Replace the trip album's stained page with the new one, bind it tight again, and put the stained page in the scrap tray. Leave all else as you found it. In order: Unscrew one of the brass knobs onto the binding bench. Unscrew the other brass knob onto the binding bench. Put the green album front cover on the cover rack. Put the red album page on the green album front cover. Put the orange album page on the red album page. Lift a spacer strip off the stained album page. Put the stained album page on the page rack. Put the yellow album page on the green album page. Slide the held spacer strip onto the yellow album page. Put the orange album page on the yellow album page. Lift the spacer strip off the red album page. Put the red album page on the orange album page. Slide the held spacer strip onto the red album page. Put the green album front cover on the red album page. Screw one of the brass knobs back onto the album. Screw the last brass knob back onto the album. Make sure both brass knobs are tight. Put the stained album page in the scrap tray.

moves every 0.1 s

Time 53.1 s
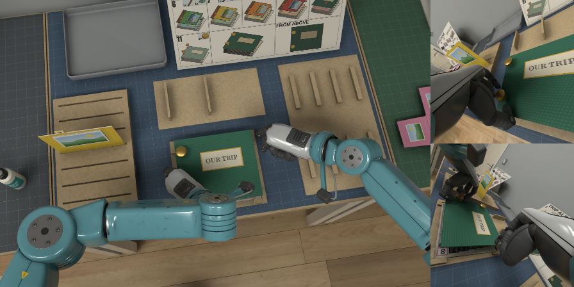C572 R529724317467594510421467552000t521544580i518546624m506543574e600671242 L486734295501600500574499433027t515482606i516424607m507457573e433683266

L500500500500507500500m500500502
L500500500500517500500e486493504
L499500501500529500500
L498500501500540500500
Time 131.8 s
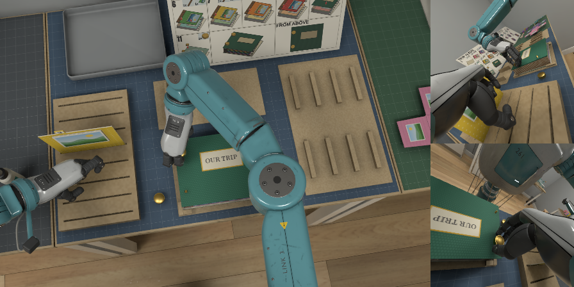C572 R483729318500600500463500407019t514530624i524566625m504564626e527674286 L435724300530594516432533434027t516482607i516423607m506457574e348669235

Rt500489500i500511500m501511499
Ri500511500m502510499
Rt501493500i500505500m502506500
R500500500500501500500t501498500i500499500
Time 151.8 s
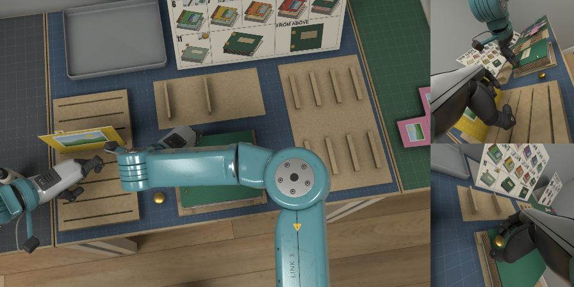C572 R483729317501600500567499574038t515520624i524574625m506573625e534659285 L435723301530594516432533434027t516482607i516423607m506457574e348670235

hold
hold
Rt500503500i500498500m500498500
Rt500505500i500496500m500495500
Rt500505500i500496500
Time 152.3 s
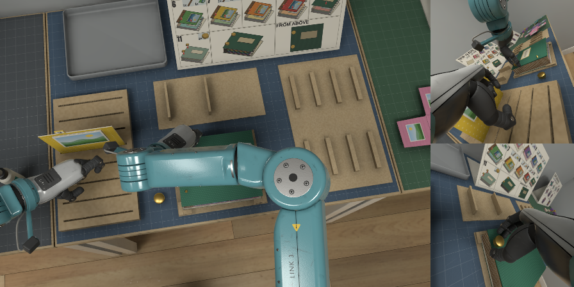C572 R483729317501600500567499574034t515523624i524572625m506571625e534659285 L435724300530594516432533434027t516482607i516423607m506457574e348670235

Rt500504500i500496500m500495500
Rt500504500i500496500m500495500
Rt500504500i500496500m500495500
Rt500504500i500496500m500495500
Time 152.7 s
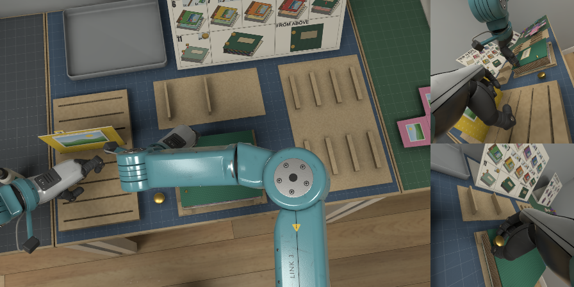C572 R483729317501600500567499574023t515528624i524567625m506565625e534659285 L435724300530594516432533434027t516482607i516423607m506457574e348670235

Rt500504500i500496500m500495500
Rt500504500i500496500m500499500
Rt500499500i500496500
Rt500504499i499499500m500497499
Rt501513496i499495498m500492497
Rt501518494i498493497m500491496
hold
Rt502516495i499493498m499491497
hold
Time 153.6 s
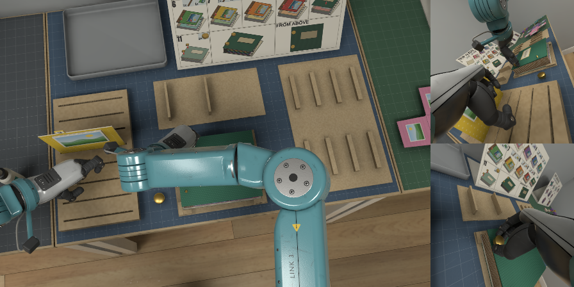C572 R483730317501600500567499574016t515531624i524563625m506562625e534659285 L435724300530594516432533434027t516482607i516423607m506457574e348670235

Rt502516495i499492498
Rm500491496
R500500500500496500500
R500500500500487500500
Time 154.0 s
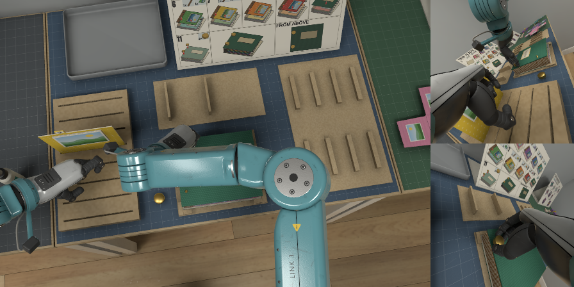C572 R483730317501600500565499576016t515531624i524563625m506561625e534659285 L435724300530594516432533434027t516482607i516423607m506457574e348670235

R500500500500475500500
R500500500500463501500e531492495
R500500500500455501500
R500500500500453500500t501518494
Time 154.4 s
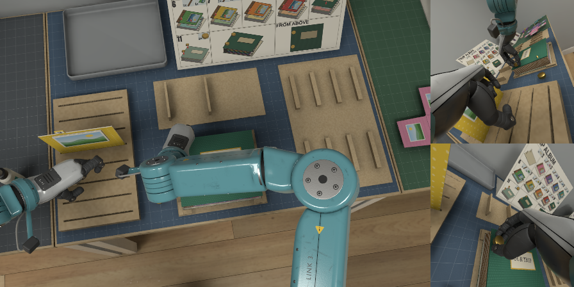C572 R483729317501600501521499598016t516531624i524563625m506561625e546656283 L435723300530594516432533434027t516482607i516423607m506457574e348669235

R501501500500453500500t500520493i498491497m500491496e539497490
R501500500499453500500t501522492i498489496m500490495
R501500500499453500500
R501501499499454500500t500522492e521494490
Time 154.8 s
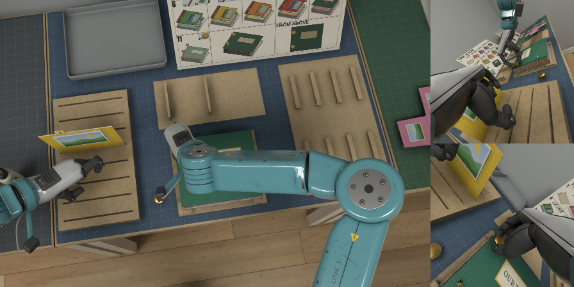C572 R483730317501600500461500592015t516531624i524563625m506561625e561656279 L435724301530594516432533434027t516482607i516423607m506457574e348670235

R501501499499457500500m499490496e508487493
R501500500500464500500
R501500501500469501500
R500500501500471500500e507524502
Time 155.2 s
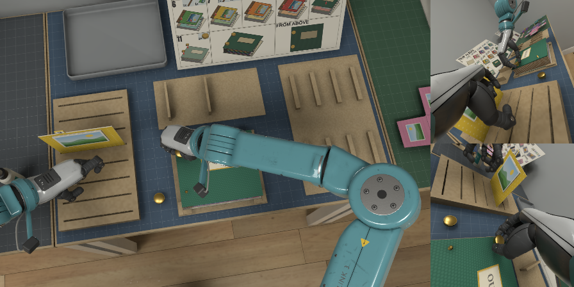C572 R483729317500600501414500551015t516532624i524563625m505561625e564653277 L435724300530594516432533434027t516482607i516423607m506457574e348669235

R500500502500468500500e507540503
R501501501500464500500
R501501501499460500500
R500501500499455499500
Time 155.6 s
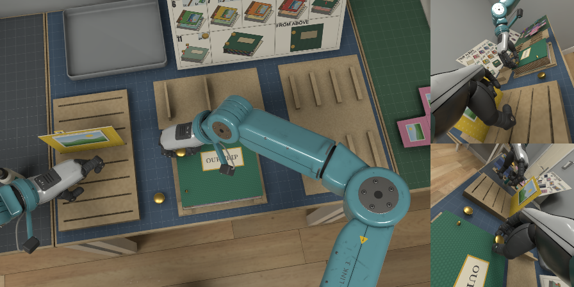C572 R484729318500600501400500502014t516532624i524563625m505561625e563668279 L435723300530594516432533434027t516482607i516423607m506457574e348669235

R499500500500453500500
R499500500500452500500
R500501500500452499500t499521493
R500501500500452499500e443501510
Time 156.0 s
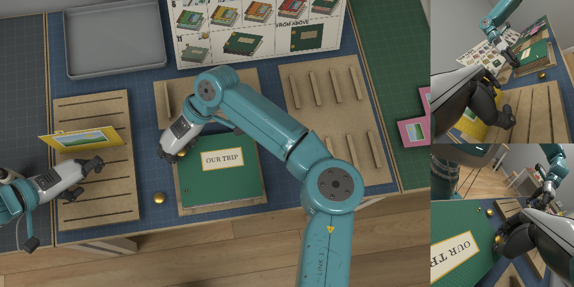C572 R483729318499600501416499445014t516532624i524563625m505561625e547674284 L435724300530594516432532434027t516482607i516423607m506457574e348669235

R500500500499457499500
R500500500500466498500
R500500500500478498500
hold
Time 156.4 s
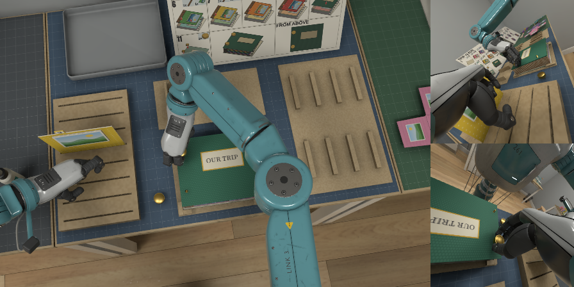C572 R483729319499600500461499408014t516533624i524563625m505561625e529674286 L435724300530594516432532434027t516482607i516423607m506457574e348669235

hold
Rt497514495i499492498m501492497
hold
Rt498510497i499494499m500494498
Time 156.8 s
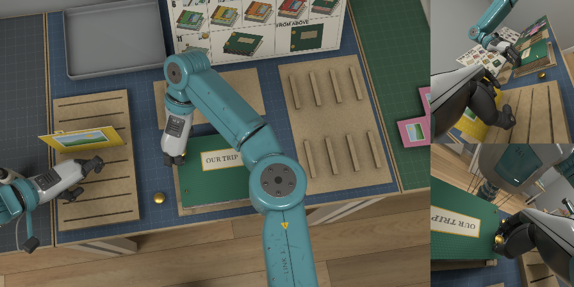C572 R483729318499600500462500407015t515532624i525563625m506561625e528674286 L435724300530594516432533434027t516482607i516423607m506457574e348669235

R501500500500499500500t500504499i499498499m499497499
Rt501500500i499501500m499500500
R500501500500500500500t501499500i500502500m500501500
Rt501499500i500502500m500501500
Rt501498500i500502500m500502500
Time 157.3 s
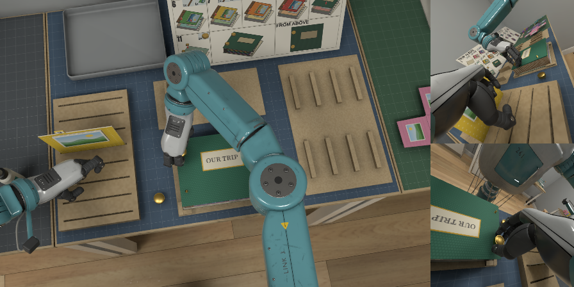C572 R483729318499600500463500407019t516530624i524565625m505563626e528674286 L435724300530594516432533434027t516482607i516423607m506457574e348669235

Rt500494500i500505500m500507500
Rt500490500i500508500m501512499
Rt499492500i500506500m501509499
Rm501504500
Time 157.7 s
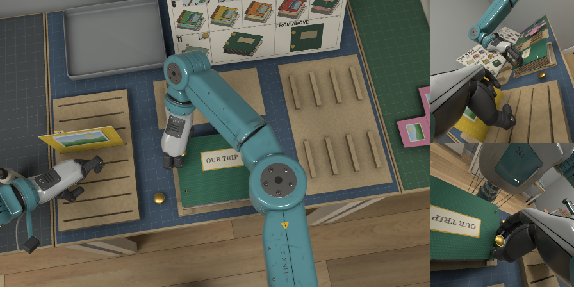C572 R483729318499600500463500407036t515522624i524572625m506573625e528674286 L435724300530594516432533434027t516482607i516423607m506457574e348669235

Rt500499500
hold
R500500500500502500500e503496501
R500500500500510500500
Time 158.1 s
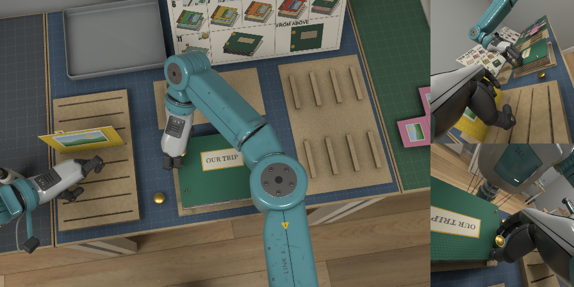C572 R483730318500600500460500408038t515521624i524573625m506573626e528673286 L435724300530594516432533434027t516482607i516423607m506457574e348669235

R500500501500520500500
R501499501500532500500
R501500500500542500500e553497495
R500500499501547501500
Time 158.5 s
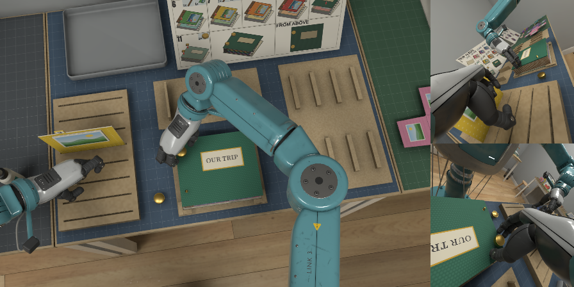C572 R483730319501600501421501439038t515521624i524573625m506573626e543673285 L435724300530594516432533434027t516482607i516423607m506457574e348670235

R500499499500548501500
R500499499500547501500e543488486
R500500500500547501500
R500500500501543501500e524476489
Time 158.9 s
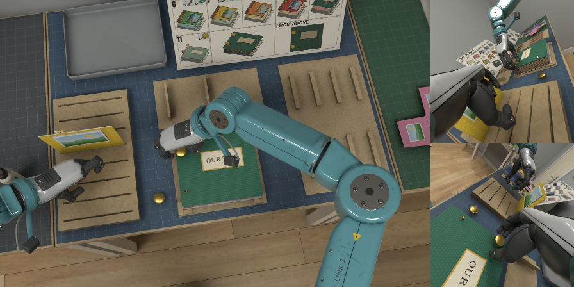C572 R484730318501600501400501504038t515521624i524573625m506573626e562668280 L435723300530594516432533434027t516482607i516423607m506457574e348669235

R500500499501538501500e512468492
R499499499500534501500
R500499499500532501500
R500500499499530501500e497481498
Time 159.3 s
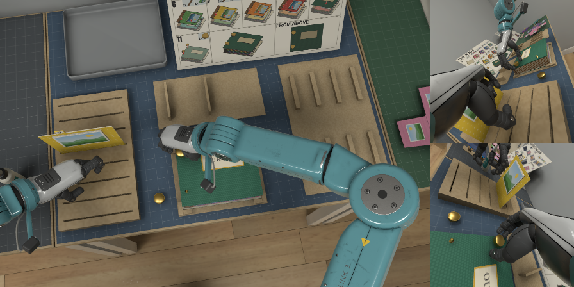C572 R484730318501600501414500550038t515521624i524573625m506573626e564655277 L435724300530594516432533434027t516482607i516423607m506457574e348669235

R500500499499531500500e501501500
R500501499500537500500e501517503
R500499501501543500500
R499499502501547501500
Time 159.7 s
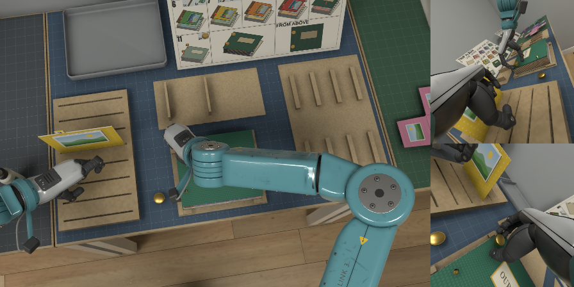C572 R484729317501600500453500589038t515521624i524573625m506573626e563657278 L436723300530594516432533434027t516482607i516423607m506457574e348670235

R498500502501548500500
R499501500500548500500e463502513
R499500500500548500500
R499500500500548499500
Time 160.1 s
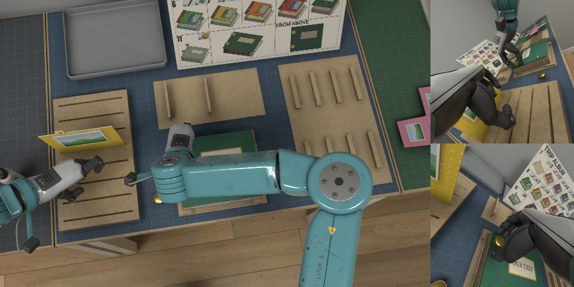C572 R483729317500600500522500598038t515521624i524573625m506573626e550659283 L435723300530594516432533434027t516482607i516423607m506457574e348669235

R499501500500546499500e456502507
R499500500500538499500
R500499500500528499500
R500501499500515500500
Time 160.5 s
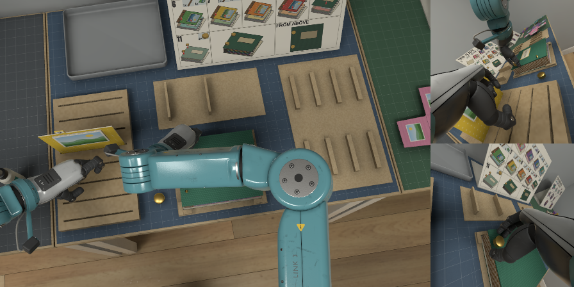C572 R483729318501600500566499576038t515521624i524573625m506573626e535661285 L435724300530594516432532434027t516482607i516423607m506457574e348669235

R500501500500505500500
hold
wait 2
Rt500505500i500495500m500494500
hold
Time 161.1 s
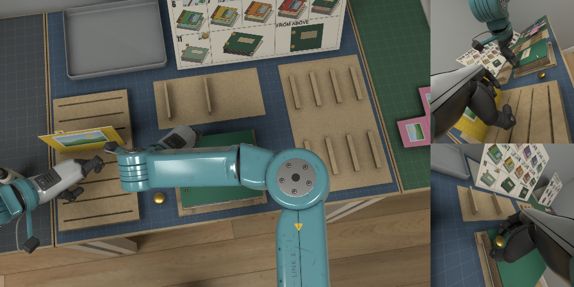C572 R483730318501600500567499574036t515521624i524572625m506572626e534661285 L435724300530594516432533434027t516482607i516423607m506457574e348669235

Rt500505500i500495500m500494500
Rt500504500i500495500m500494500
Rt500504500i500495500m500494500
Rt500504500i500495500m500494500
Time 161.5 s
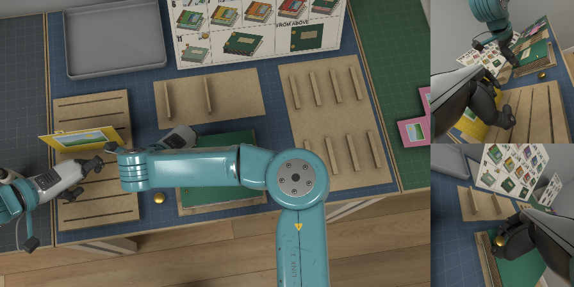C572 R483730318501600500567499574022t516527624i524565625m506564626e534661285 L435724300530594516432533434027t516482607i516423607m506457574e348669235

Rt500504500i499495500m500497500
Rt499499500i499495500m500500499
Rt499501500i500499500m500497499
Rt500510497i499496498m500493497
Rt501517495i499493497m500490496
Rt502517494i499492497
Rt501516495
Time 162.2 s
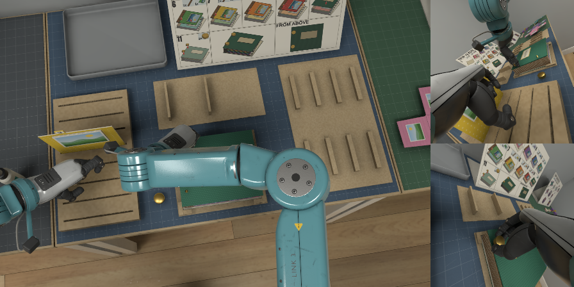C572 R483730318501600500567499574016t516530624i524561625m507562625e534661285 L435724301530594516432533434027t516482607i516423607m506457574e348669235

R500500500500498500500e500496500
R500499500500490500500
R500499500500480500500m499491497
R500499500500468500500
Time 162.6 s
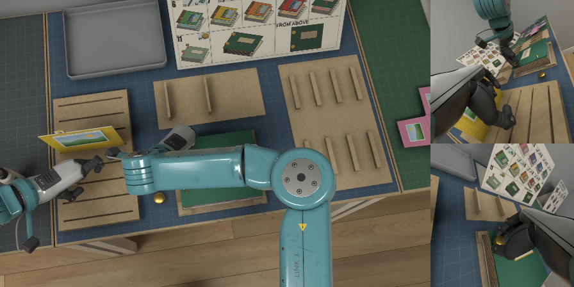C572 R483730318501600500555499583016t516530624i524561625m507562625e538660285 L435724301530594516432533434027t516482607i516423607m506457574e348669235

R501500499500458500500e536492494
R501500499500454500500t501517495m499490496
R501500500499453500500t501519494i498491497m499489495
R501500500499452500500t501521493i498490497m499488495e539497488
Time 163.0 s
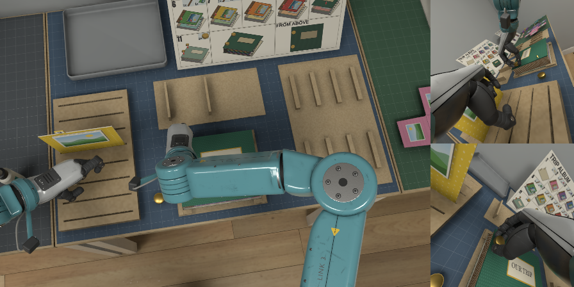C572 R483730317501600500494500600016t517530624i524561625m506561626e553658282 L435724300530594516432533434027t516482607i516423607m506457574e348669235

R501500500500452500500t501522492
R501500499499454500500t500522492
R501500499499455500500e515490491
R501500500499460501500
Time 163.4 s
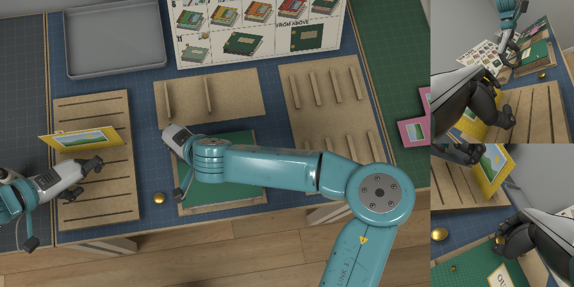C572 R483730317502600501432501573015t517531624i524561625m505562626e564655277 L435723301530594516432533434027t516482607i516423607m506457574e348669235

R501500502500466501500
R501501503500469501500e505517501
R501500502500468500500e505534503
R501501502499465500500e500541504
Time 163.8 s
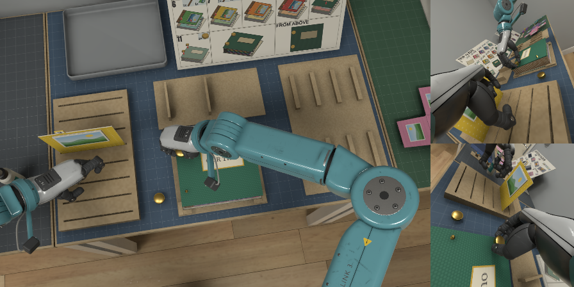C572 R483729318501600502405500532015t517531624i524561625m505561626e566661277 L435724300530594516432533434027t516482607i516423607m506457574e348670235

R501501502499461500500
R501501502499457500500
R501501502499454500500t498521493i498489496
R500501502499452500500
